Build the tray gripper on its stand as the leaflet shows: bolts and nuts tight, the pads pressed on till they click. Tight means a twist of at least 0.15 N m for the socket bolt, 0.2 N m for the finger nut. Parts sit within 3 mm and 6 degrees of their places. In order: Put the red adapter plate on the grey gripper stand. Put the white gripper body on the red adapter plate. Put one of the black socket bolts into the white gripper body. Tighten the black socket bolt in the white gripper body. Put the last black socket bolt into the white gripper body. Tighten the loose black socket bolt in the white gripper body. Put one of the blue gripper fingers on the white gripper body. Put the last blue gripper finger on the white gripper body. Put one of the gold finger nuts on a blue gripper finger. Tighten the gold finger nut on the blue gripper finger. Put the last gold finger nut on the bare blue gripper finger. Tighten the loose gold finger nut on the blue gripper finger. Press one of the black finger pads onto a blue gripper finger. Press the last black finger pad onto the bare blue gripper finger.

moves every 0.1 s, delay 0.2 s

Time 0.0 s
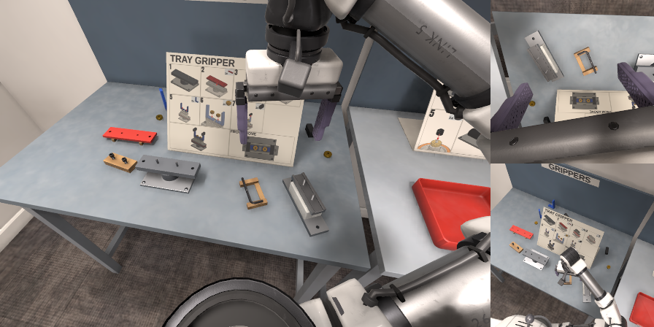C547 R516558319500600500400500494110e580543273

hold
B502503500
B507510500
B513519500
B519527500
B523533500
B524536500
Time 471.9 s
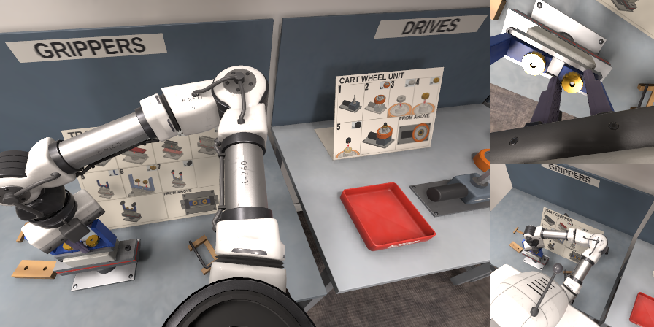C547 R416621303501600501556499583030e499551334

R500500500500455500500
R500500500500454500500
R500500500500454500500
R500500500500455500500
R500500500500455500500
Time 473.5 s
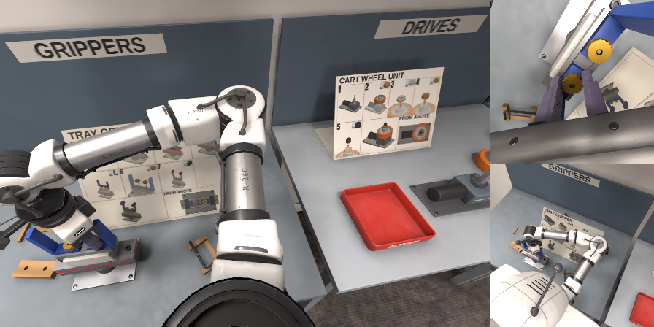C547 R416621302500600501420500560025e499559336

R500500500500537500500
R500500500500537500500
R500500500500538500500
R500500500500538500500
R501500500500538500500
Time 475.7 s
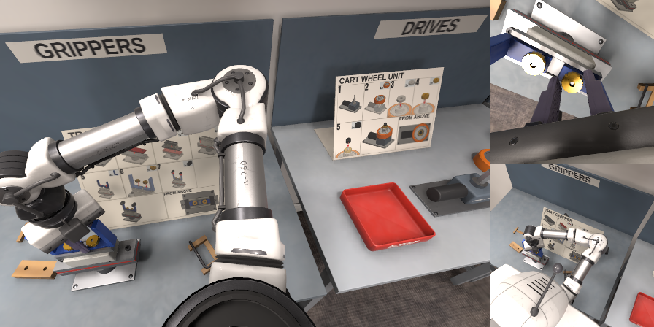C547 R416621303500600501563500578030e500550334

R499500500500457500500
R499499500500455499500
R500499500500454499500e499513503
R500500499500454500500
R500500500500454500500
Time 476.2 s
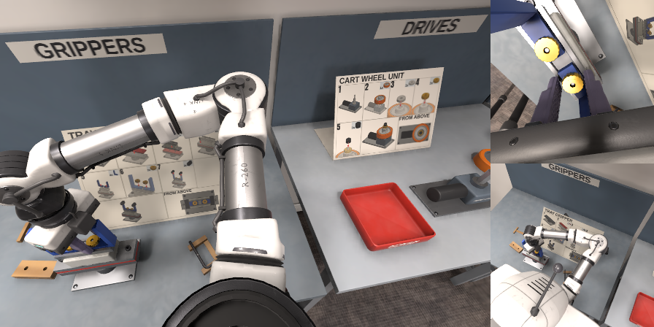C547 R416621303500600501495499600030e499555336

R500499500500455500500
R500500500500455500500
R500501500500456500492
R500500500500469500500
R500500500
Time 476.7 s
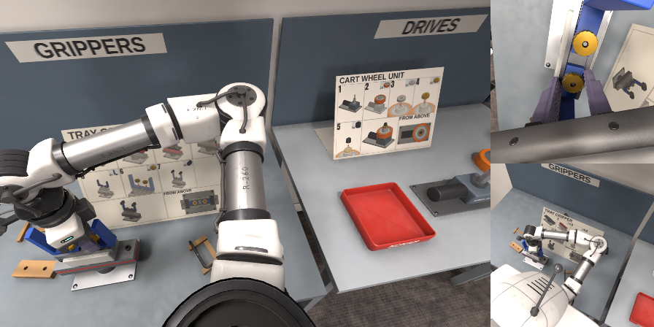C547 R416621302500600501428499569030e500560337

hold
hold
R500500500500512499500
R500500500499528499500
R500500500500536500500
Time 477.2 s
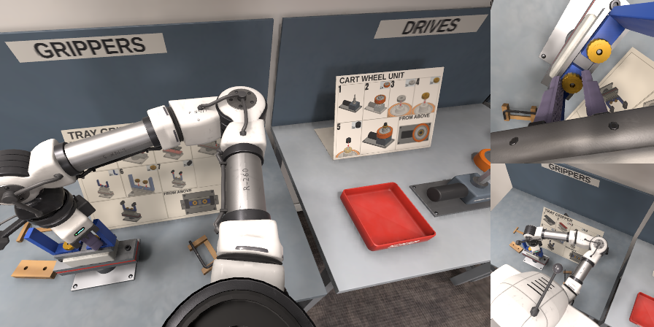C547 R416621302499600501417499556025e499560336

R500500500500538500500
R500500500500538500500
R500501500500538500500e502496500
R500501500500538500500
R500501499500538500500
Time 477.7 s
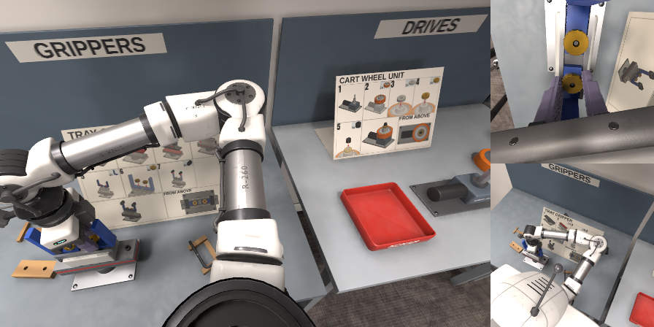C547 R416621303500600500469500595025e499556336

R500501499500537500500
R500500499500537500500
R501501499500538500500
R501501499500537500505
R500501498500525500500
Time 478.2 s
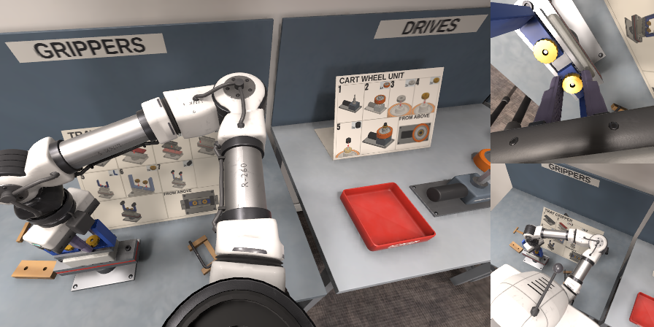C547 R416621303500600500537500593025e499552335

R500501498500510500500
hold
R500500500500499500500
R500500500500485500500
R500500500500467500500
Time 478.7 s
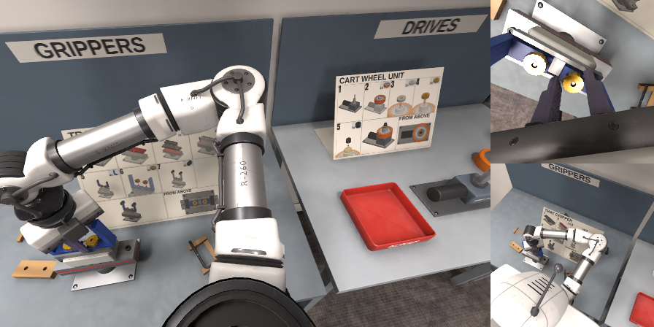C547 R416621302500600501562500578030e499550334

R500500500500457500500
R500500500500455500500
R500500500500454500500
R500500500500454500500
R500499500500455500500e500514503
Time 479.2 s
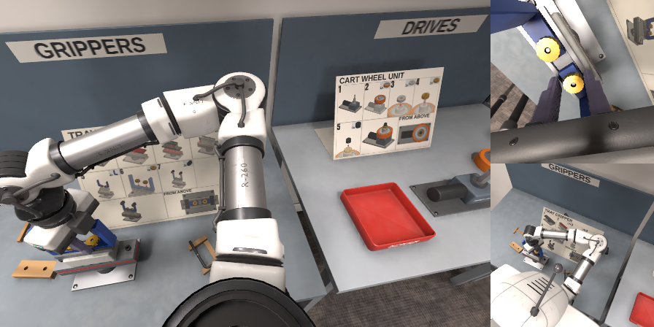C547 R416621302500600500503500600030e500555335

R500499500500455499500
R500500500500455499500
R500500500500456500492
R500500500500469500500
R500500500500487500500
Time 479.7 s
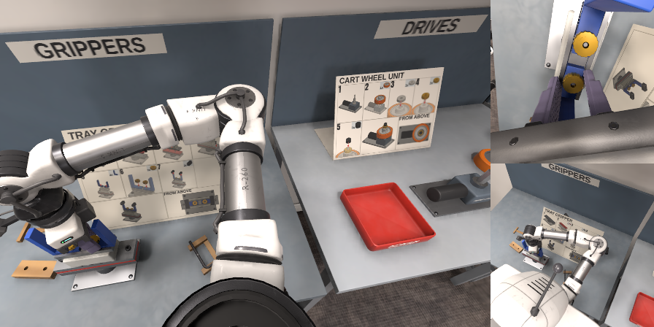C547 R416621302500600500422500563030e499561337

hold
hold
hold
R500500500500501500500
R500500500500513500500
R501500500500528500500
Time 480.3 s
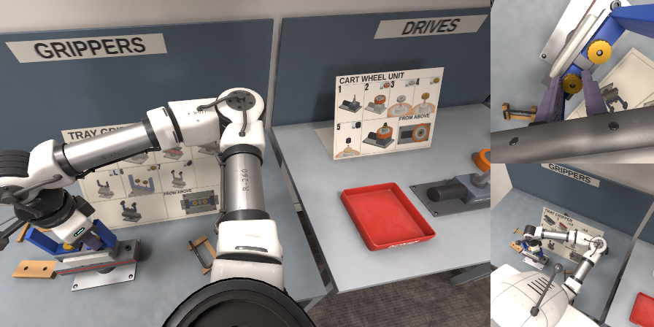C547 R416621302500600500416500554025e499561337

R501500500500536500500
R501500500500538500500
R501500500500538500500
R501500500500538500500
R501500500500538500500
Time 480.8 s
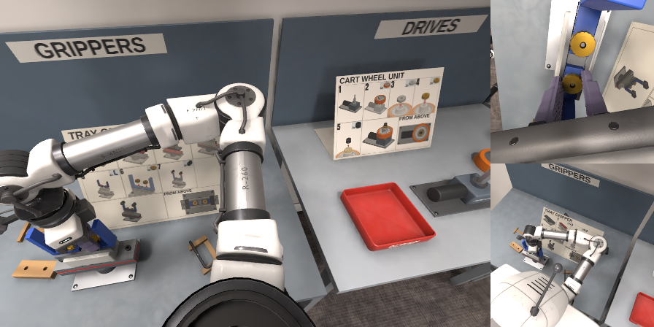C547 R415621303500600500462500592025e499557336

R501501499500538500500
R501501499500538500500
R501501499500538500500
R501501499500538500500
R501501498500537500500e499494498
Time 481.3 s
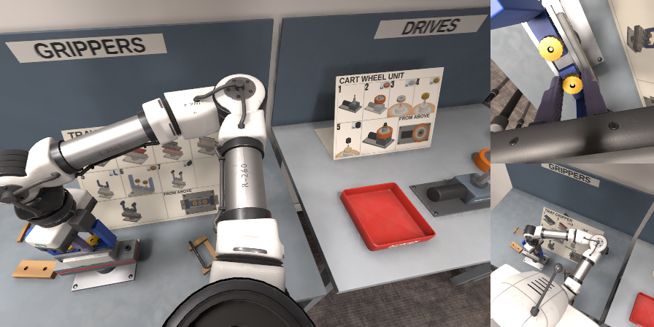C547 R415621303500600500524500597025e500553335

R501501498500525499500
R501501498499510499500
R501501498499502500500
hold
R500500500500500500500
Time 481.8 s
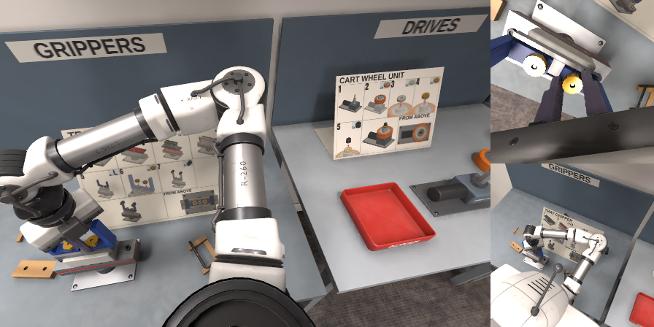C547 R416621303500600500563500578025e500551334

hold
hold
hold
R500500500500500500505
hold
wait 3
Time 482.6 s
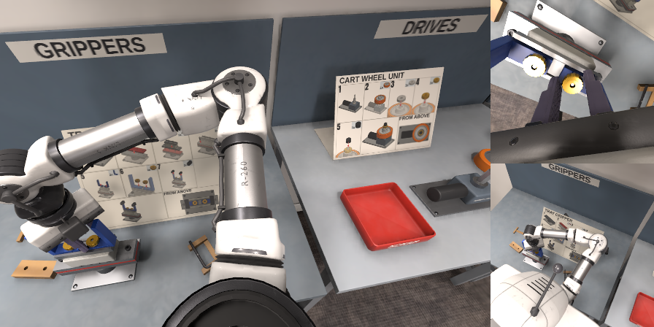C547 R416621303500600501563500578030e500551334

R500500499500488500500
R500501497500470500500
R500501497500458500500
R500501498500455500500
R500500499500455500500
R500500500500455500500
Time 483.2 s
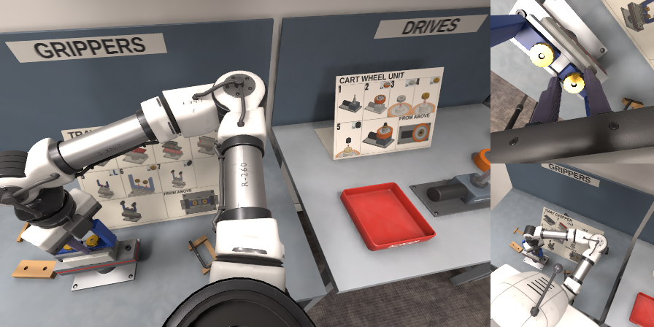C547 R416621302500600501523500597030e499554335

R500501500500454500500
R499501500500454499500
R499500500500455499500
R500500500500455500492
R501500500500466500500
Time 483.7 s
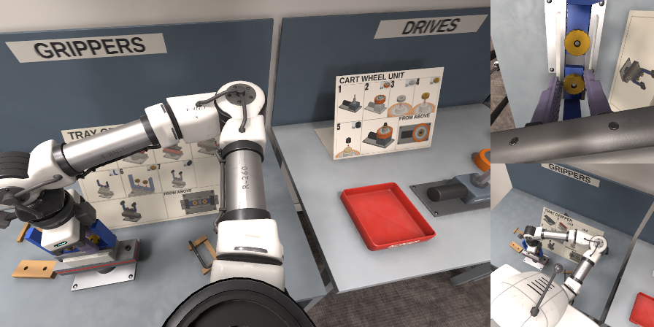C547 R415621302500600501436500577030e499559336

R501500500500484500500
hold
hold
R501500499499510500500
R501499499499525500500e501500500
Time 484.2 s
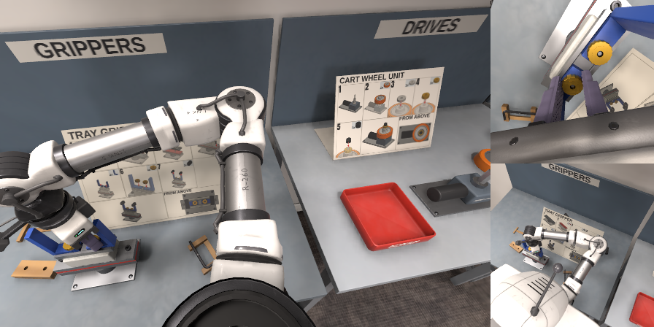C547 R416621302500600501416499554025e499560337

R501499500500536500500
R501499499500539499500
R501500499500539499500
R501500499500539500500
R502500499500539500500
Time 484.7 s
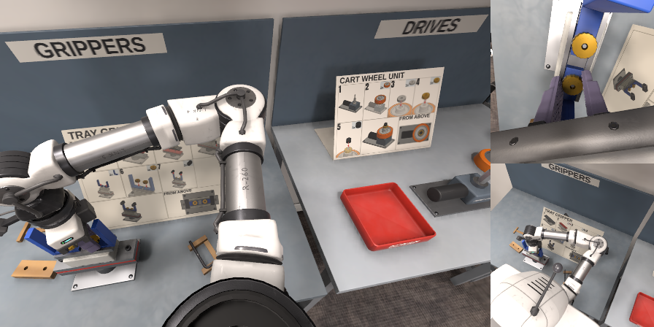C547 R415621302500600501459499591025e499558336

R502499499500539500500
R502499498500539500500
R502499498500538500500
R502500497499538499500
R502500497499539499514
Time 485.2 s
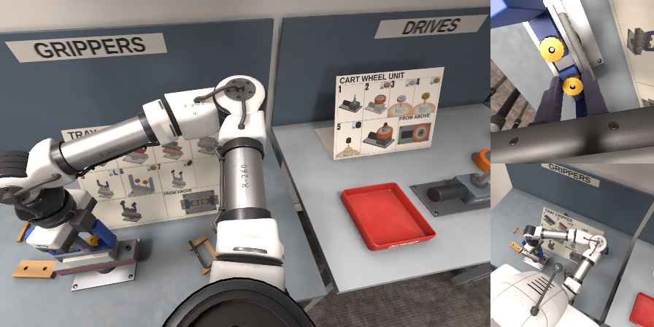C547 R415621303499600501521499598025e500553335

R502500497499529499505
R502500497499514500500
hold
hold
R500500500500489499500
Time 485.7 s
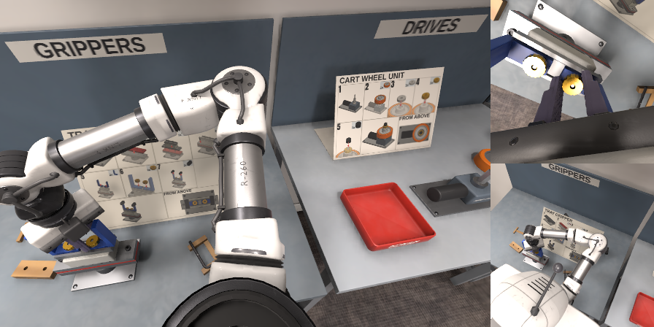C547 R416621302500600500562500578030e500550334

R499500500500471499500
R499500500500459500500
R499500500500455500500
R500500500500454500500e499514503
R500500500500454500500
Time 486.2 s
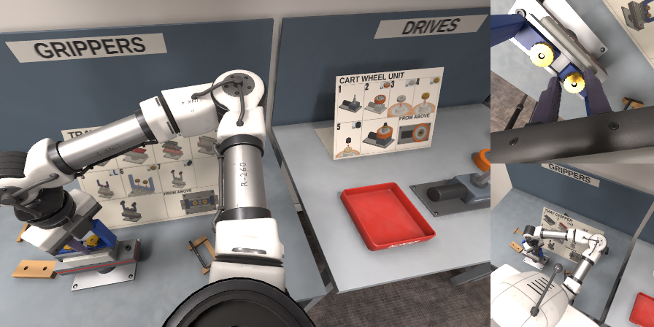C547 R416621302500600500523500597030e499554335

R500500500500455500500
R500500500500455500500
R500500500500455500500
R500500500500455500492
R500500500500466500500
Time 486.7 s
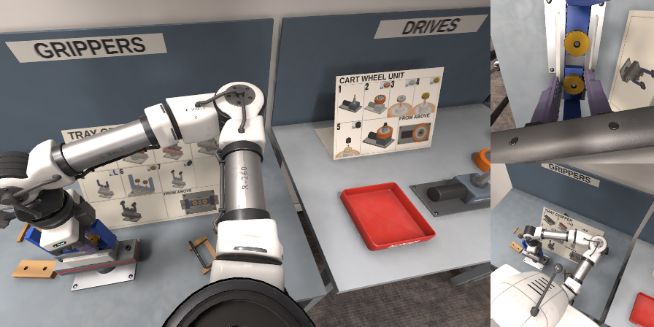C547 R416621302500600501436499577030e499559336

R500500500500484500500
hold
hold
R500500499500510499500
R500500500500525500500
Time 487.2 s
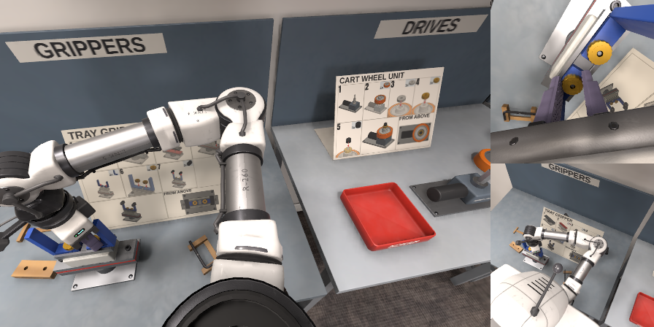C547 R416621302499600501416499554025e499561337

R501500500499535500500
R501500500500538500500
R501500500500538500500
R501500500500538500500
R501500499500538500500e500495499
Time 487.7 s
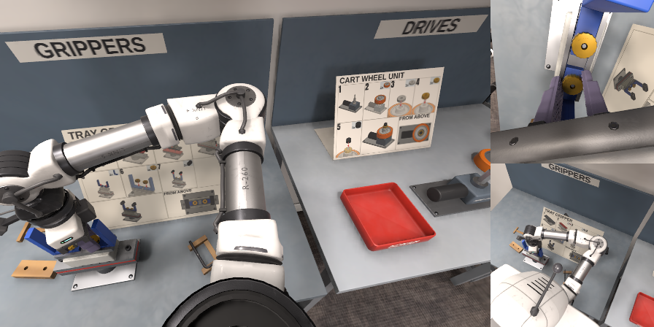C547 R415621302500600501453499588025e499557336

R501500499500538500500
R501500499500538500500
R501500498500538500500
R501500498500538499500
R501500498499538500500
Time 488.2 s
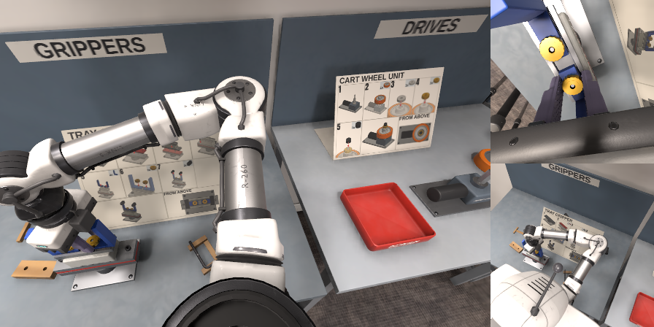C547 R415621303500600501521499598025e499554335

R501500498499529500500
R501500497500514500500
hold
hold
R500500500500500500500
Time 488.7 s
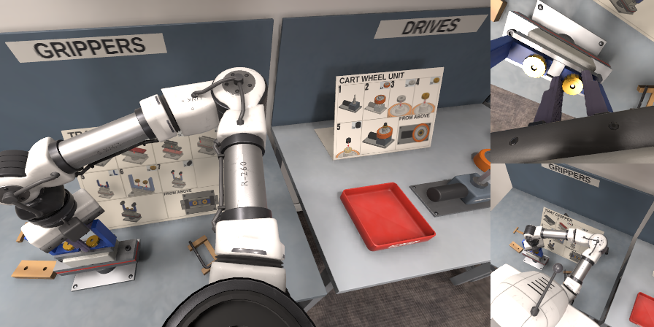C547 R415621303500600501563499578025e499550334

hold
hold
hold
R500500499500500500505
hold
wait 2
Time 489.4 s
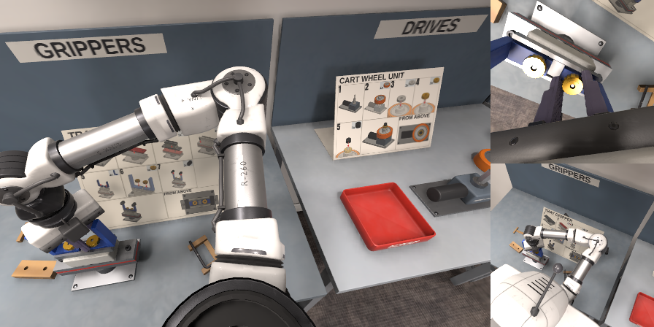C547 R415621303500600501563499577025e499550334

R500500500500498500500
R501500499499483499500
R501499497499466499500
R500499497499457500500
R500500499500456500500
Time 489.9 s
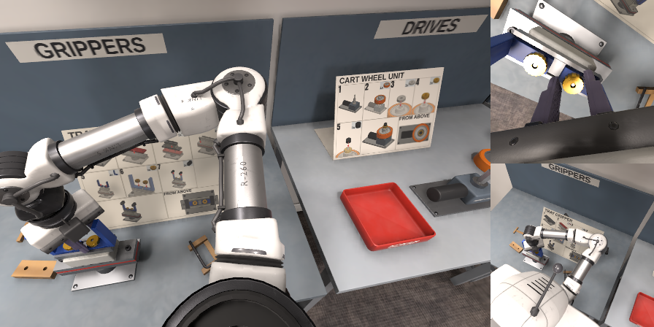C547 R416621302500600500542500591030e499552335

R500500500500456500500
R499500499500455500500
R499500499500455500500
R499500499500456500500
R500500499500456500500
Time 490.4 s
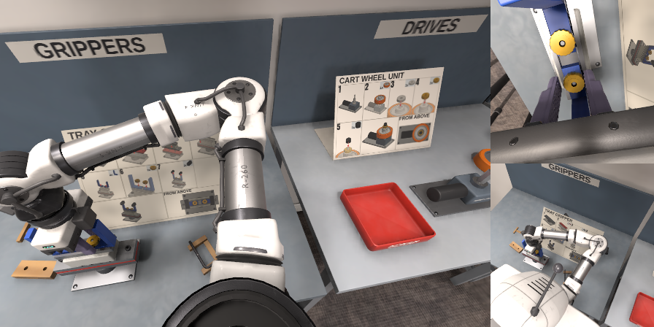C547 R416621302500600501463500593030e499557336

R500500499500457500470
R500500500500472500500
R500500501500489500500
hold
hold
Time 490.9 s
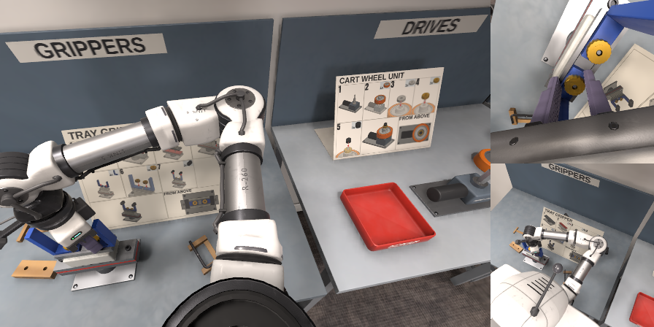C547 R415621302499600501418499557025e499560336

hold
hold
hold
R501500499500506499500
R501500499500512499500
R501500499500514500500
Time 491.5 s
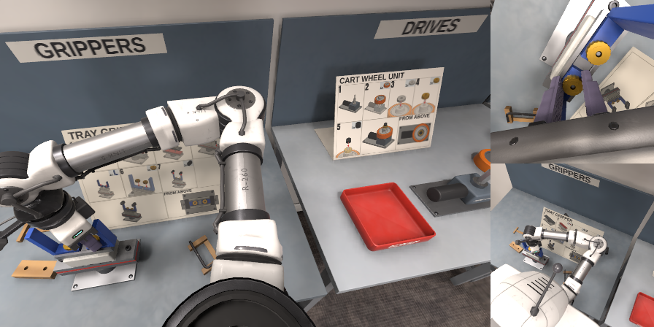C547 R415621302500600501419499559025e499560336

R501500499500514500500e500501500
R501500499499514500500
R502500499499514500500
R502500499500515500500
R502500499500515499500
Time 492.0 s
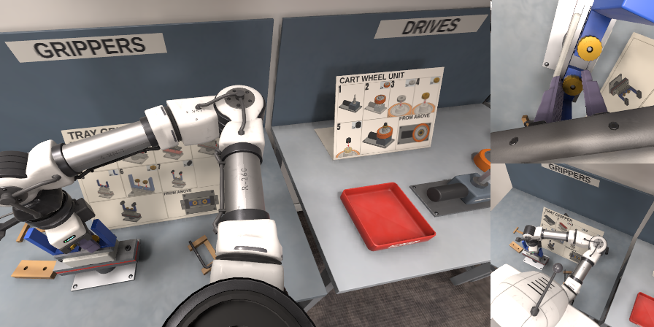C547 R415621302499600500438499579025e499560336

R502500499500514499500
R502500499500514499500
R502500499500514499500
R502500499500514500500
R503500499500514500500
